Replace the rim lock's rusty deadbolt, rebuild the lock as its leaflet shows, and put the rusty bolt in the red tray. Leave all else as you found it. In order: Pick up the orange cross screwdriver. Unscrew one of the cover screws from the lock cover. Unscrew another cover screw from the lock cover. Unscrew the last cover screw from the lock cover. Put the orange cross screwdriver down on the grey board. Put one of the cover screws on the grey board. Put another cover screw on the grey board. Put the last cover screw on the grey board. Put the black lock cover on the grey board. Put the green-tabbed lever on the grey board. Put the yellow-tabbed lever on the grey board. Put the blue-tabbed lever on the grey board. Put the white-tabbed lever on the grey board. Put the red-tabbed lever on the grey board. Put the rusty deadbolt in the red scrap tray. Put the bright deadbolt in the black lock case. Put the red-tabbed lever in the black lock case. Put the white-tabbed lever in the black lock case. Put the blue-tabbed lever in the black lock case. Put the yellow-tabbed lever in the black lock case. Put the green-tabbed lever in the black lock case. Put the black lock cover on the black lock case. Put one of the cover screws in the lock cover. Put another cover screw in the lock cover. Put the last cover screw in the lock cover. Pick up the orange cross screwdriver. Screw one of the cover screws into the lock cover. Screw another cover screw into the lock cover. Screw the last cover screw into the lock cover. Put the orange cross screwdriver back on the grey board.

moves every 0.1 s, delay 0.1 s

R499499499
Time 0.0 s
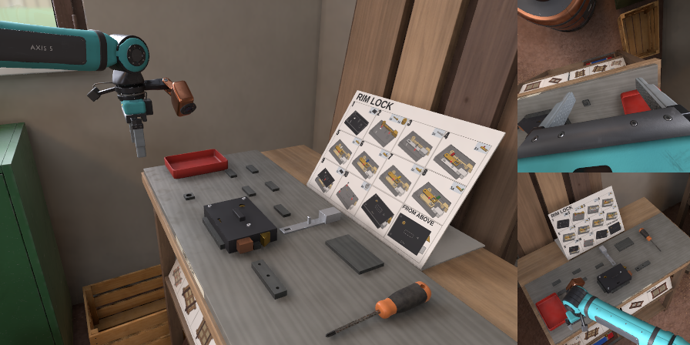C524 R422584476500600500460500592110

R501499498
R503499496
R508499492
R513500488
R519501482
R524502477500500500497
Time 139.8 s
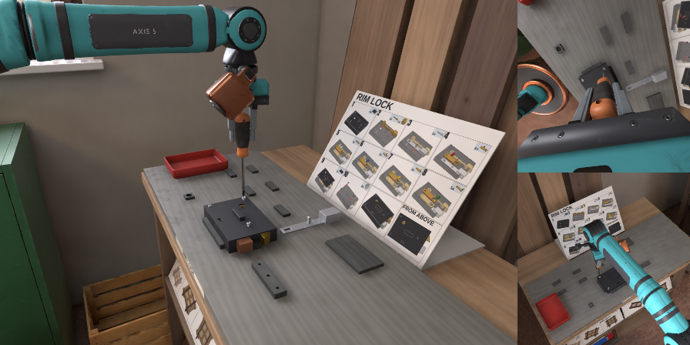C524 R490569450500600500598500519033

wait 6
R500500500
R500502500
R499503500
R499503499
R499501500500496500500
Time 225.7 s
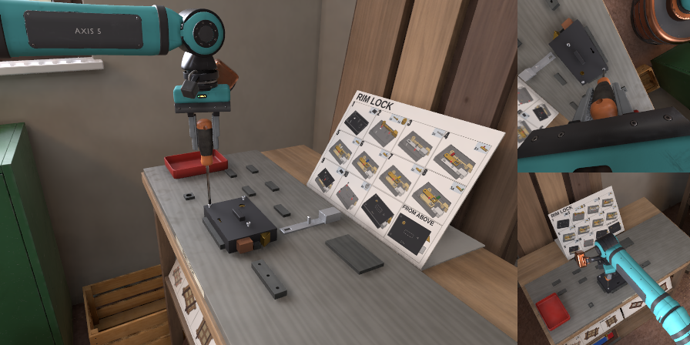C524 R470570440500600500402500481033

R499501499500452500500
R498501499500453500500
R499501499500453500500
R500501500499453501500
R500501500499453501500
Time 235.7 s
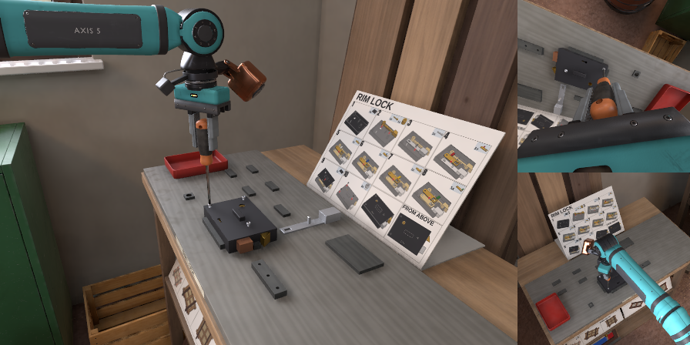C524 R470570441501600500410501544033

R499501499501453501500
R499501499501453501500
R499501499501453501500
R499501501500453501500
R499501501500453501500
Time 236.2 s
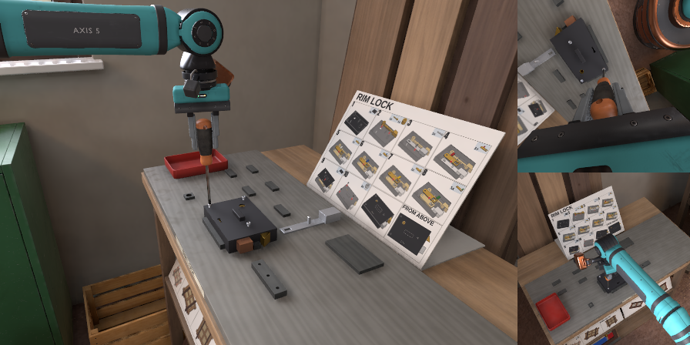C524 R470570440501600500403501474033

R501502500501452502500
R501502500501452502500
R500501501500453501500
R499501501500453500500
R499501501500453500500
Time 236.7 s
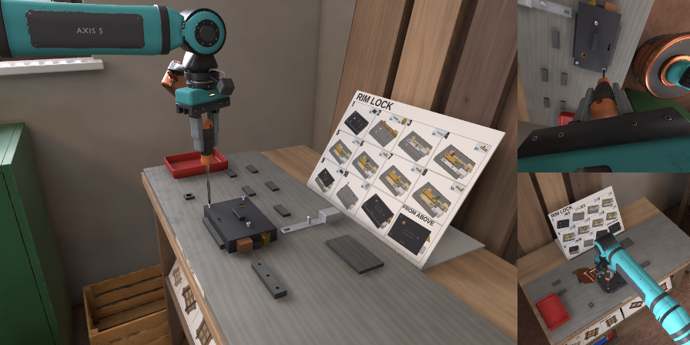C524 R470570441500600499445500417033

R501501500501454501500
R501501500501457501500
R501501500501463501500
R500501501500472500500
R500501501500482500500
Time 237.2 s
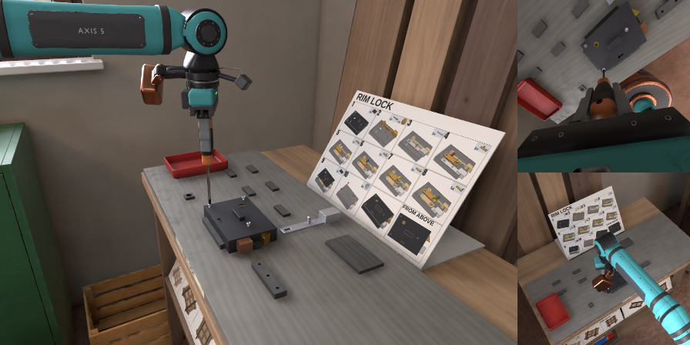C524 R471570441500600500506500400033

R500501501500490500500
hold
hold
R498501500501500499500
hold
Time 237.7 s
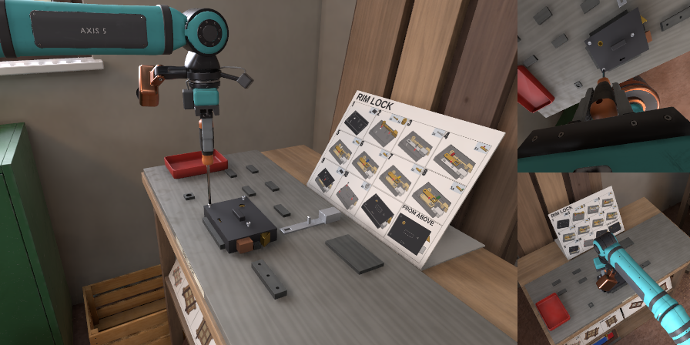C524 R471570441499600499519499402033

hold
hold
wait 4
R499498500
R499495501
R499493501
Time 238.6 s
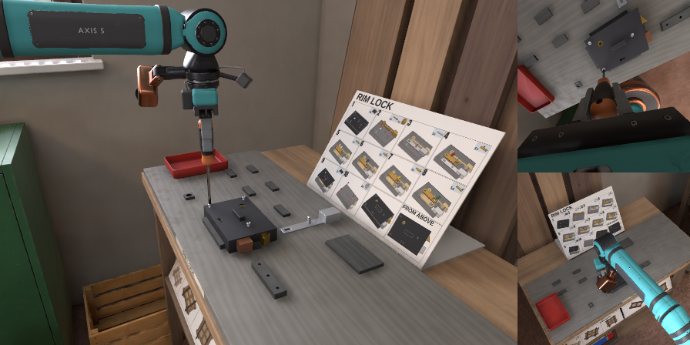C524 R471570441500600499519499402033

R499492500501501500500
R499494500501505500500
R499496498501512500500
R499498499500524500500
R499498498500536500500
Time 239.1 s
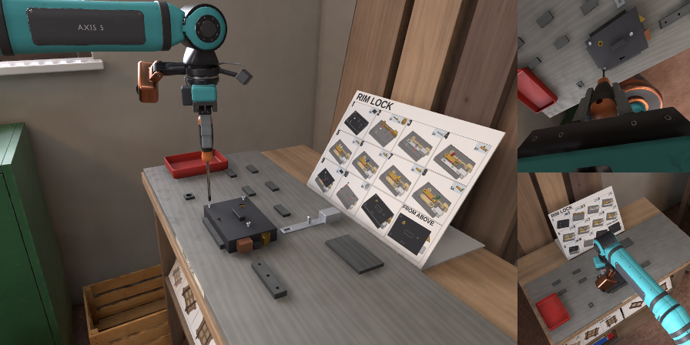C524 R471568441500600500513500401033

R499498499500548500500
R499499499500556500500
R499499499500560500500
R499499499500562500500
R497498498501562499500
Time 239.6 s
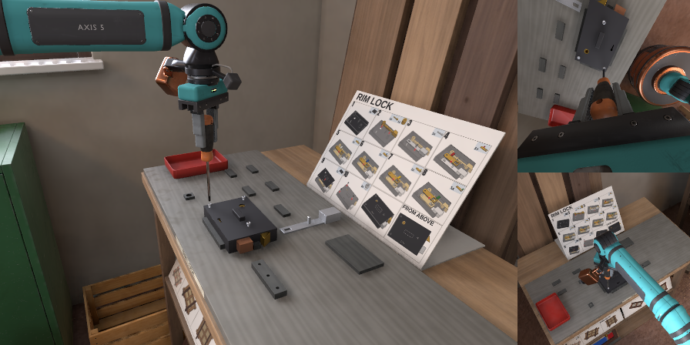C524 R471568441499600500444499417033

R497498499500562499500
R497498499500562499500
R499499500500563500500
R499499500500563500500
R498499501500563499500
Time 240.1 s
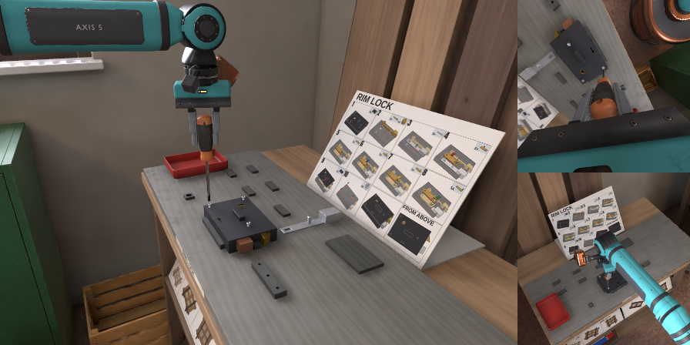C524 R470568441499600500400499498033

R497498500500562499500
R497498500500562499500
R499498500500562500500
R499498500500563500500
R499499500500563500500
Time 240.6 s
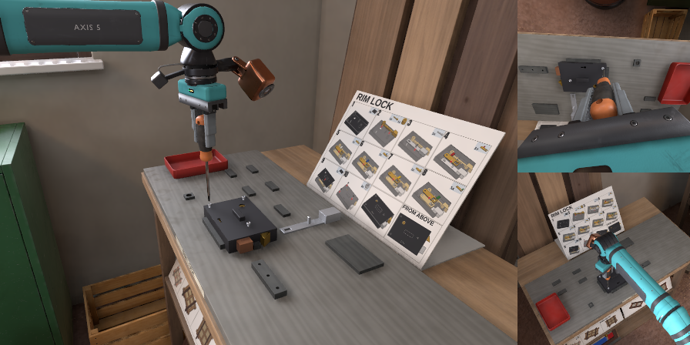C524 R470568441500600501441499581033

R499499500500562500500
R500499502499562500500
R500498502499562500500
R501498501499563501500
R499498499500563500500
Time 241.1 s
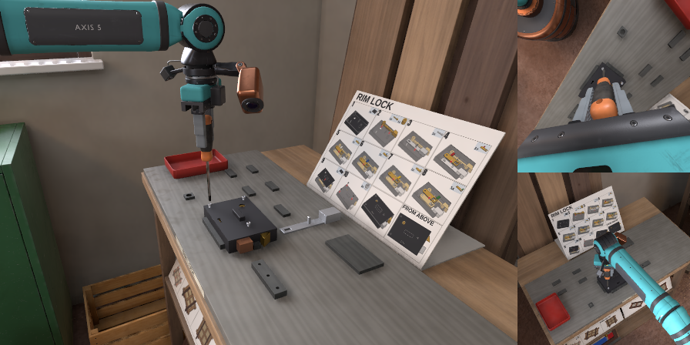C524 R470568442501600500533500594033

R500499499500563500500
R499499499500562500500
R501498499500562501500
R501498499500562501500
R501499499500563501500
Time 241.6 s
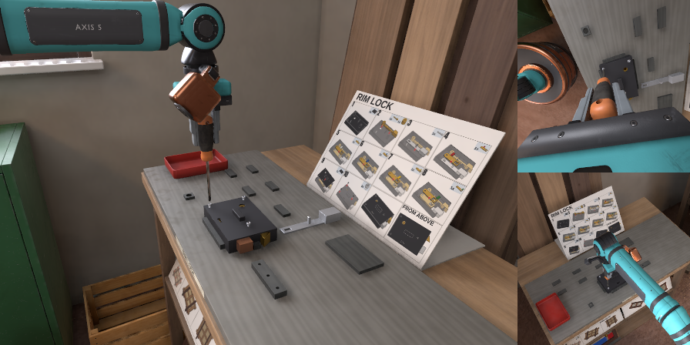C524 R470568441501600500596499526033

R499499500500562500500
R499499500500557500500
R499499498501549500500
R499499498501536500500
R499498498501524500500
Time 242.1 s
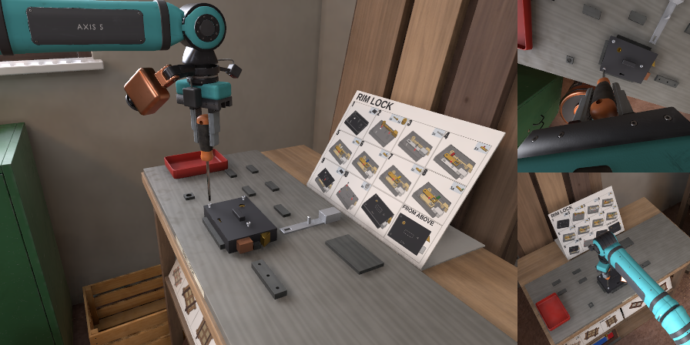C524 R471568441500600500580499441033

R499498500500513500500
hold
hold
hold
hold
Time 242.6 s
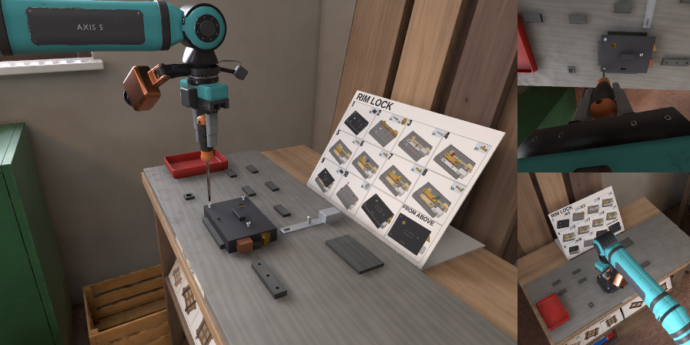C524 R471568441500600500565500424033

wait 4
R500497497
R501494495
R503491491
R504489486501501498500
R509491477503502496500
R514494466506502493500
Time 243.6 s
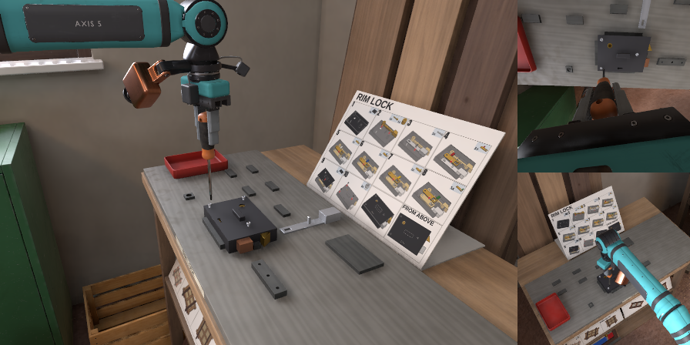C524 R472565438501600501565500424033

R518498459507503490500
R520501453508503488500
R522501452508503488500
R522501450509503488500
R522501451509504488500
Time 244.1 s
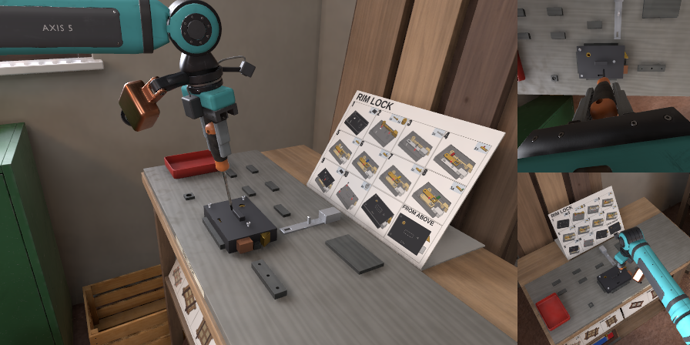C524 R481565419516598512562500422033

R522501452508504488500
R518503454508504487500
R514507457508504486500
R510511461509504486500
R506514464509503485500
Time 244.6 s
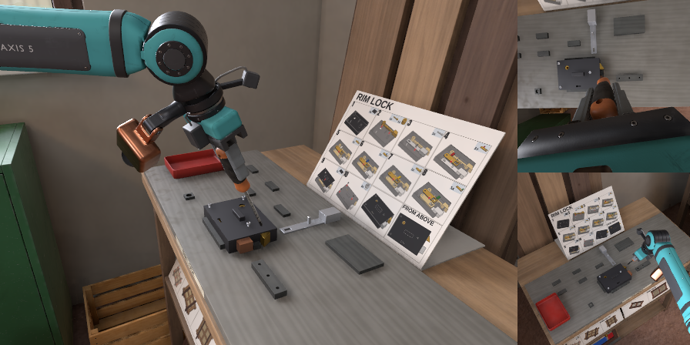C524 R490568399535591524558500418033

R506515465509503485500
R506515466508503485500
R506514466508504485500
R506515465509504485500
R506514465509504485500
